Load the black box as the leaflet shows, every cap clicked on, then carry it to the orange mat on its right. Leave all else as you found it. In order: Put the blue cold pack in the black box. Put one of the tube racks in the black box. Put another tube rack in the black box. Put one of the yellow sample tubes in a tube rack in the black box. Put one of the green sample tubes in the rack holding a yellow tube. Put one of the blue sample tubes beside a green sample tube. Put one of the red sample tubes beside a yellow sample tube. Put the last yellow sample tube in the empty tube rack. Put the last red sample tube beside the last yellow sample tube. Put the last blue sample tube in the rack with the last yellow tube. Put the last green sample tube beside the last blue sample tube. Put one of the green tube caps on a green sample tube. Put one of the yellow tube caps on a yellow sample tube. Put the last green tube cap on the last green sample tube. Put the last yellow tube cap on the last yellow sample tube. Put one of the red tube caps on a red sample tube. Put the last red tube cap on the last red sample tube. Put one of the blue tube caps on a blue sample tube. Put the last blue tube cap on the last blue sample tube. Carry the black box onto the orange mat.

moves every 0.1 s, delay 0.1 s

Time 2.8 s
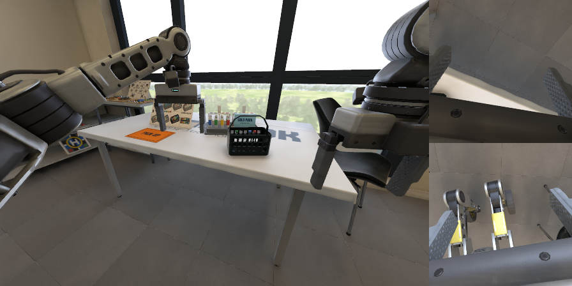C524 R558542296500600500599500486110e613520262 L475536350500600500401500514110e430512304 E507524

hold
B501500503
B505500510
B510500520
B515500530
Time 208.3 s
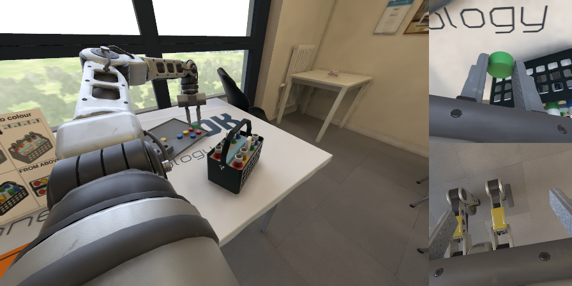C535 R591538225500600500552500415110e600516161 L481573383508594467597500525029e438515339 E558536

L536469490499510499500
L537471491500511499500
L538474491500511499500
L537481488500510500500
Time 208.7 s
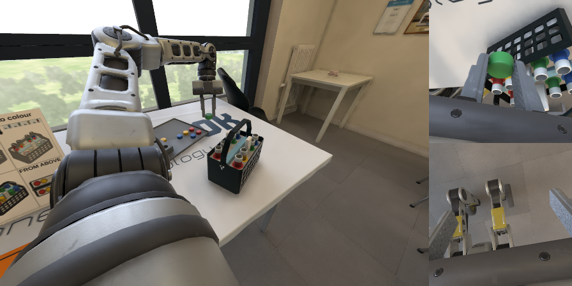C535 R591538225500600500552500415110e600516161 L496560378503594466600500509029e448506341 E558536

L536488485500510500500
L537499480500508499500
L536509477500505499500
L526517480
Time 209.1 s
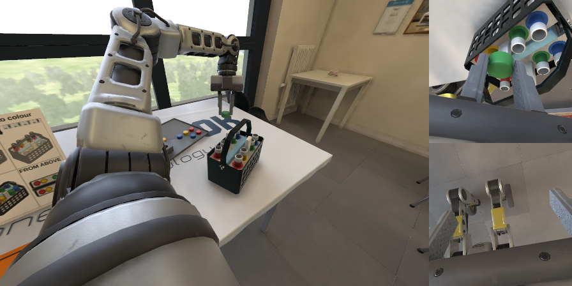C535 R591538225500600500552500415110e600516161 L512557371499594466600500496029e459500341 E558536

L514520486500501500500
L506521492
L502520496
L499515499
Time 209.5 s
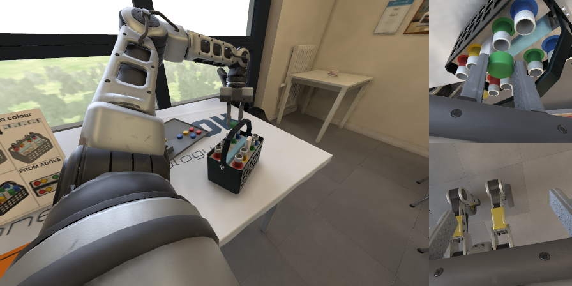C535 R591538225500600500552500415110e600516161 L518565365498594466600500494029e462500341 E558536

L499508500
L499503501
hold
hold
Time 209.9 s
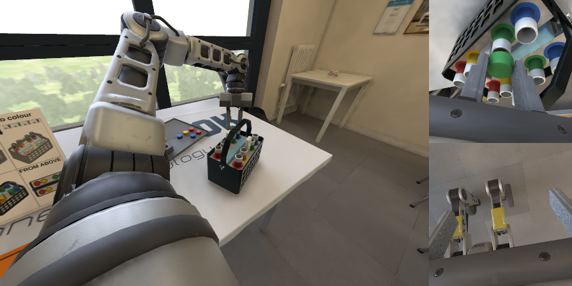C535 R591538225500600500552500415110e600516161 L517569365498594466600500494029e462501342 E558536

L500500500
hold
L500501500
L500503499
L500505499
L500505500
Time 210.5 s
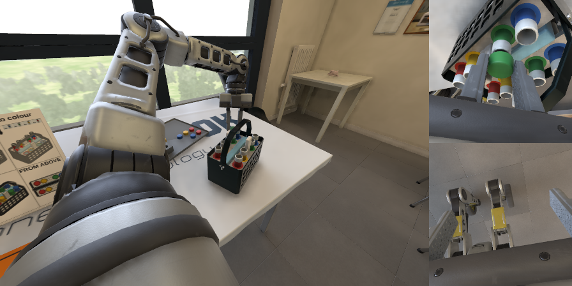C535 R591538225500600500552500415110e600516161 L518570365498594466600500494029e462501342 E558536

L499504500
L499503500
hold
hold
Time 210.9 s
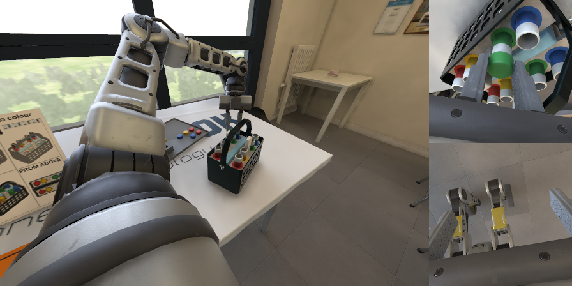C535 R591538225500600500552500415110e600516161 L517571365498594466600500494029e462502342 E558536

hold
L500501499
hold
L500503499
L500504500
L500505500
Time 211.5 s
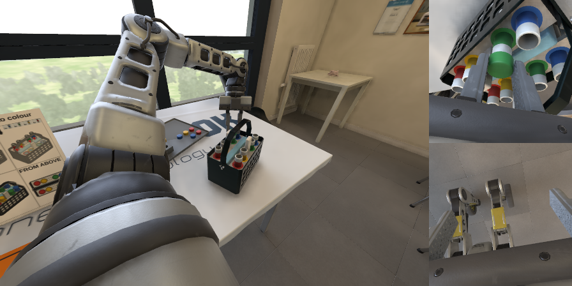C535 R591538225500600500552500415110e600516161 L517572365498594466600500494029e462502342 E558536

L500505500
L500505500
hold
L500502501
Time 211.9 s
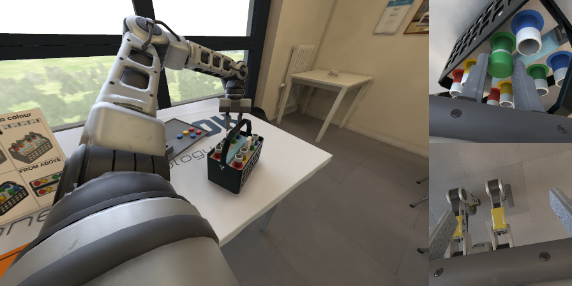C535 R591538225500600500552500415110e600516161 L517574364498594466600500494029e462503343 E558536

hold
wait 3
L499501499
L500502499
L500503499
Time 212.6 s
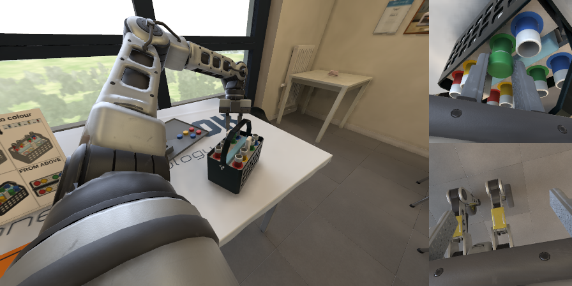C535 R591538225500600500552500415110e600516161 L517574365498594466600500494029e462503343 E558536

L500504499
L500505500
L499506500499500500500
hold
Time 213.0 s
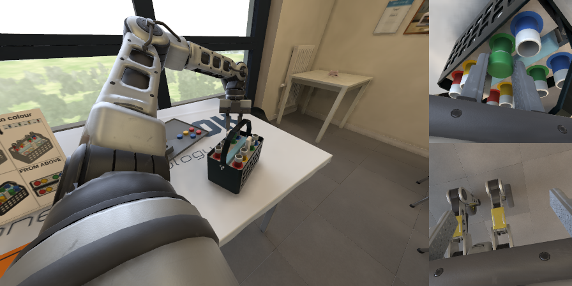C535 R591538225500600500552500415110e600516162 L517574365498594466600500494029e462503343 E558536

hold
L499504500
L499503500
L500500500
L500498500
L500496500
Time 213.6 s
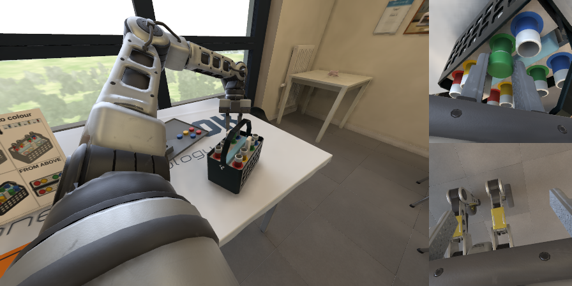C535 R591538225500600500552500415110e600516161 L517574365498594465600500494029e462503343 E558536

L500495500
hold
hold
hold
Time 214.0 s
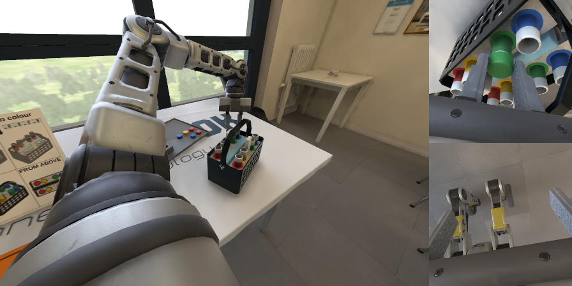C535 R591538225500600500552500415110e600516161 L517573365498594465600500494029e462502342 E558536

L500501499
L500503499
L500504500
L500503500
L500502500
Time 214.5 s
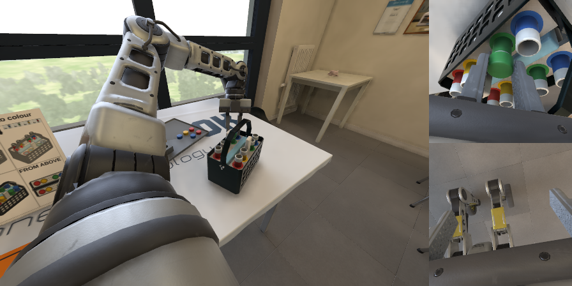C535 R591538225500600500552500415110e600516161 L517574365498594465600500494029e462503343 E558536

hold
hold
L499500500500500500514
L499500500500500500505
L500500500
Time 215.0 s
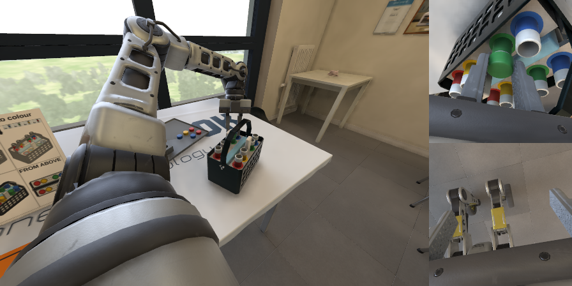C535 R591538225500600500552500415110e600516161 L517574364498594465600500494030e462503343 E558536

hold
hold
hold
L500497500
L500493501
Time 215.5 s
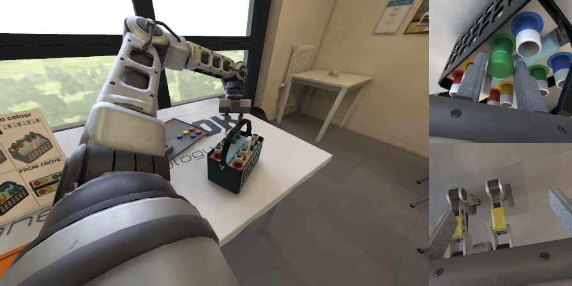C535 R591538225500600500552500415110e600516161 L517574364498594465600500494034e462503343 E558536

L501485503
L501478505
L496472509
L489469514500500500504
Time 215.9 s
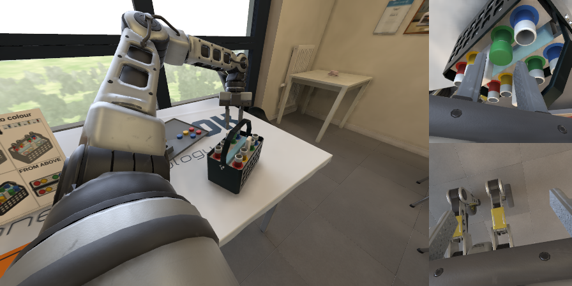C535 R591538225500600500552500415110e600516161 L517567366498594465600500494034e463501342 E558536

L479471518
L469477520501501500500e484503499
L463489521505504498500
L461500521509508497500
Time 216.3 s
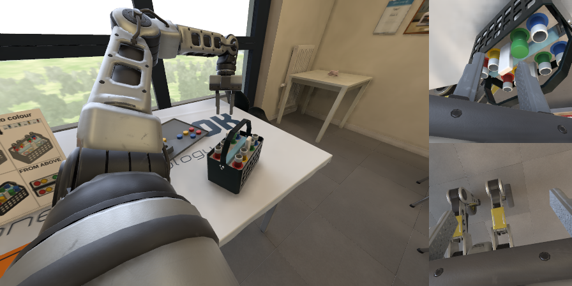C535 R591538225500600500552500415110e600516161 L507556374499594467600499493038e459500341 E558536

L459507520511510497500
L458510518511510497500
L459512516511509497500e462516489
L460513514511509497500e468502484
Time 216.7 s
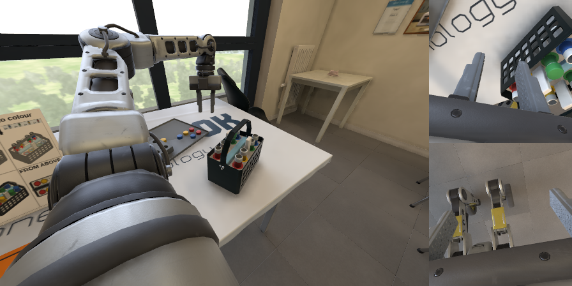C535 R591538225500600500552500415110e600516161 L490559382501598482598496479038e443507339 E558536

L459514513511509497500e471495480
L456516514511509497500
L456518514510508497500
L458518514510508497500
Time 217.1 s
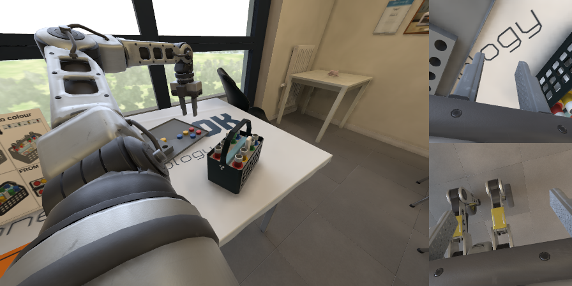C535 R591538225500600500552500415110e600516161 L472565389505600498594495466038e430507331 E558536

L457519514509507497500
L455521514508507498500
L454525516508506498500
L454529518508506498500
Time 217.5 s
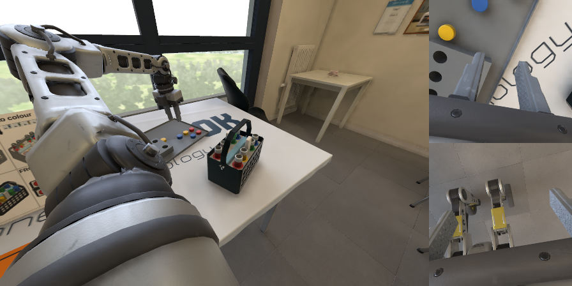C535 R591538225500600500552500415110e600516161 L453574395510599510589496455038e422507324 E558536

L459531517508506498500
L465531515508506498500
L474530512508506498500
L482529509507506498500
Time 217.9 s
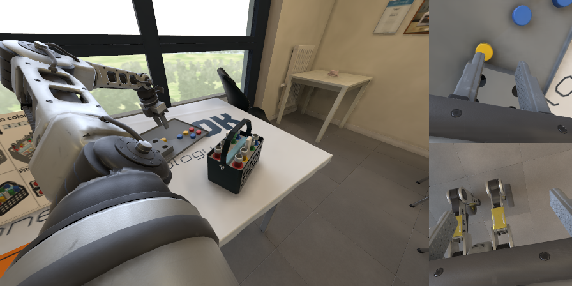C535 R591538225500600500552500415110e600516161 L437587402515597520585498447038e418512322 E558536

L490527505505505498500
L496524502
L500520500
L501515499
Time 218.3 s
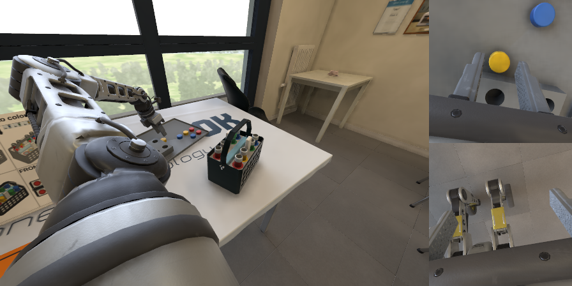C535 R591538225500600500552500415110e600516161 L433598404518595525582499442038e417518323 E558536

L500508499
L500503500
hold
hold
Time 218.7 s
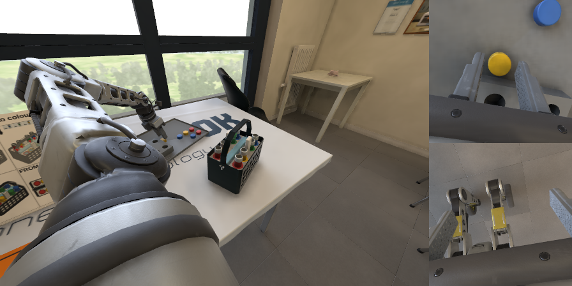C535 R591538225500600500552500415110e600516161 L433601404518595525582499442038e417519324 E558536

L500503499
L501507498
L501511498
L500513498501500501500
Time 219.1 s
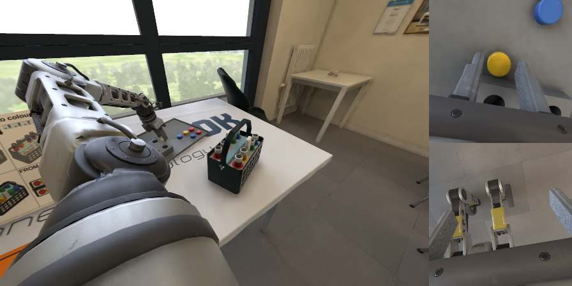C535 R591538225500600500552500415110e600516161 L434603403518595525582500442038e418519325 E558536

L500511498
L500508498
hold
L499501500
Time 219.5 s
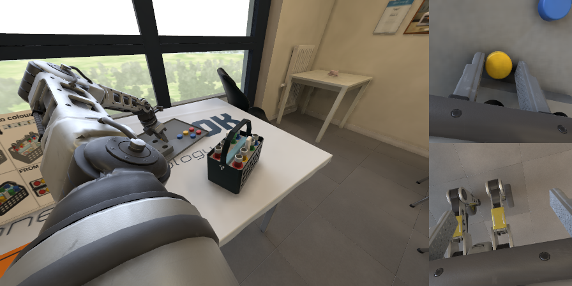C535 R591538225500600500552500415110e600516161 L434607402517595526582501442038e418520325 E558536

hold
hold
L500500500500500500463
hold
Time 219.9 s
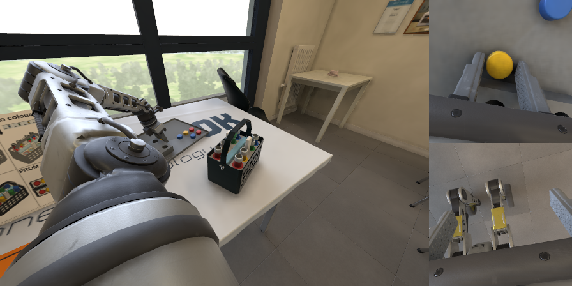C535 R591538225500600500552500415110e600516161 L433607402517595526582501442037e418520325 E558536

hold
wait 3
L500494500
L500487500
L500480500
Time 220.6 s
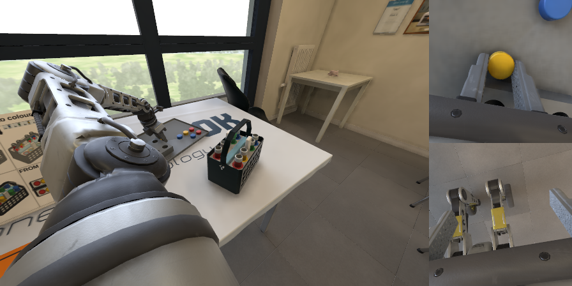C535 R591538225500600500552500415110e600516161 L433607402517595526582501442029e418520325 E558536

L501475499
L507473497500503500500
L512472493500505500500
L521472487499507499500e494489488
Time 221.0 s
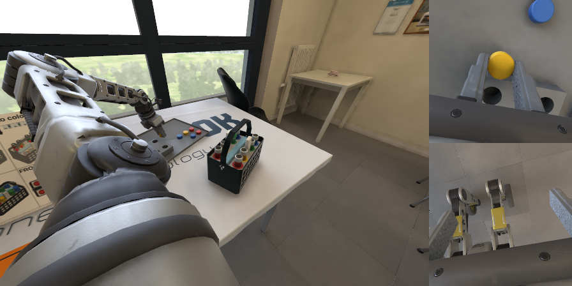C535 R591538225500600500552500415110e600516161 L434596402517595526581501441029e416515322 E558536

L528472482499508499500
L535472478500508500500
L539472474500507500500
L541472472500507499500
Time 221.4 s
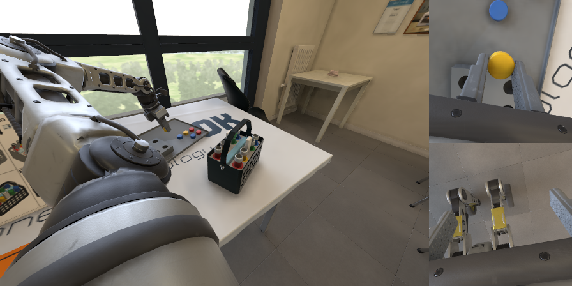C535 R591538225500600500552500415110e600516161 L446585395520595523574501433029e414509317 E558536

L540474472499508499500
L538477472499508500500
L535478473499507500500e499492492
L534477475500507499500
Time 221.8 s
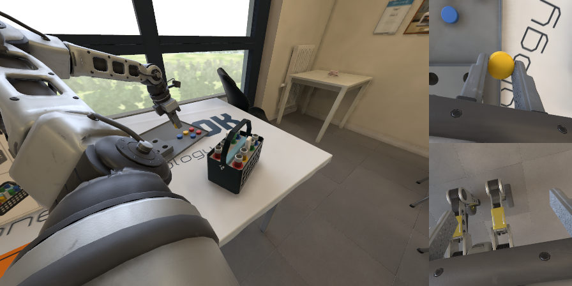C535 R591538225500600500552500415110e600516161 L462573383523595521566501425029e415502311 E558536

L535476476500508499500
L536476475499508500500
L536477475499508500500
L535480475500508499500
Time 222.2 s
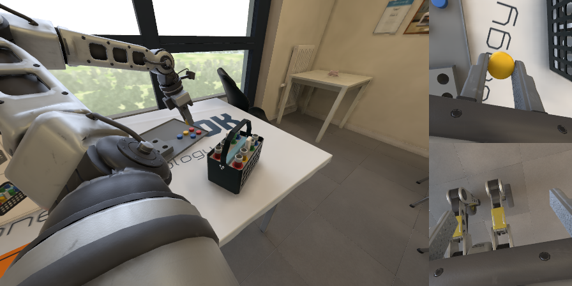C535 R591538225500600500552500415110e600516161 L475565373525595519559501419029e415499310 E558536

L535484474500508499500
L536489473499508499500
L537496473499507500500
L537506474500506500500
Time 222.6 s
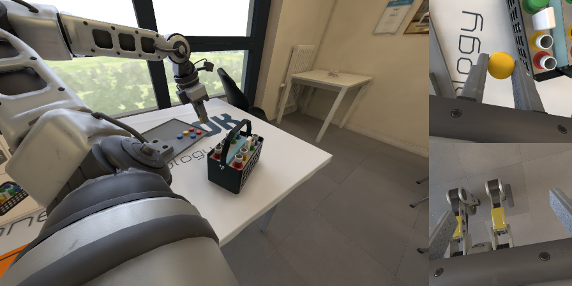C535 R591538225500600500552500415110e600516161 L492556360527595515548500412029e418497312 E558536

L535514477500505499500
L527520486
L517524496
L508523500
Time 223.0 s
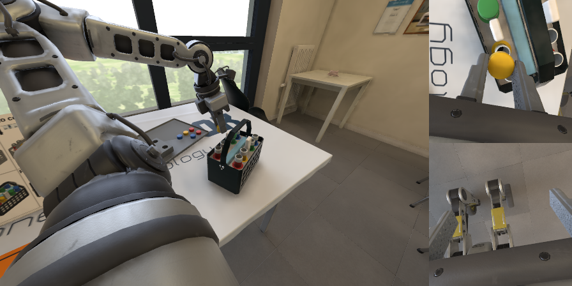C535 R591538225500600500552500415110e600516161 L506561351528595513541500409029e424497320 E558536

L502519499
L500513499
L500507500
L500503501
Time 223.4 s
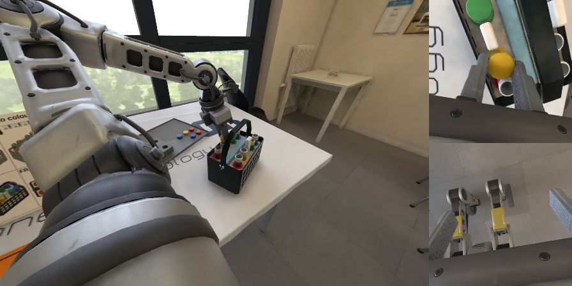C535 R591538225500600500552500415110e600516161 L508569351529595513541500409029e426498323 E558536

hold
hold
L499502500
L498503500500500501500
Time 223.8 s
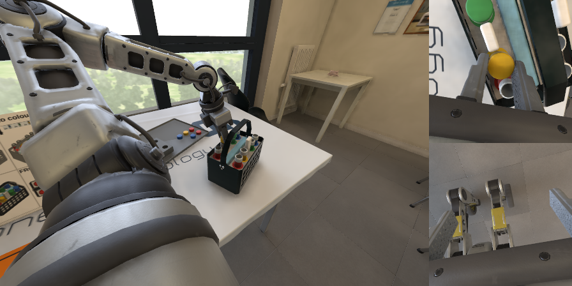C535 R591538225500600500552500415110e600516161 L508570351529595513541500409029e426498323 E558536

L498503500
L498503500
hold
hold
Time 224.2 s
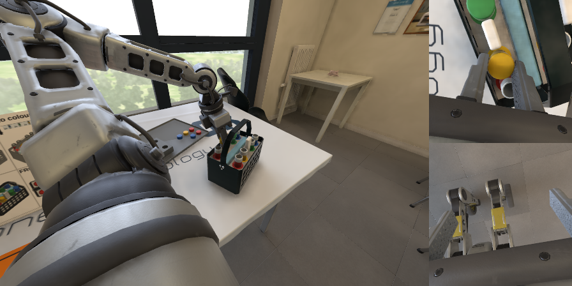C535 R591538225500600500552500415110e600516161 L507572351528595513542500409029e426498323 E558536

hold
L501500499501500500500
L501501499
L500502500
L500503500
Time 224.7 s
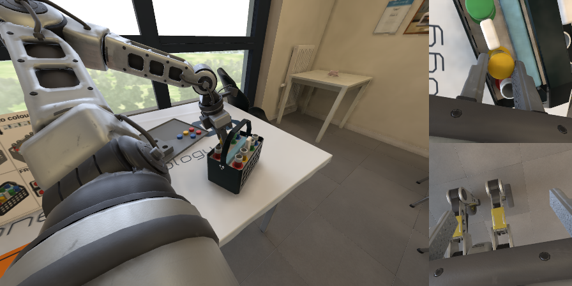C535 R591538225500600500552500415110e600516161 L508572351528595514542501409029e426498323 E558536

L500504500
L500505500
L500504500
L500503499
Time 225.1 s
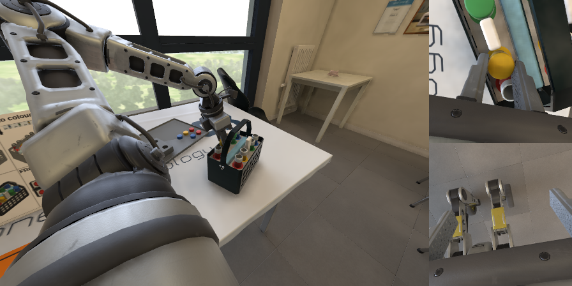C535 R591538225500600500552500415110e600516161 L508574351528595513541501409029e427498324 E558536

hold
L500501500
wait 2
L500501500
L500502501
L500503501
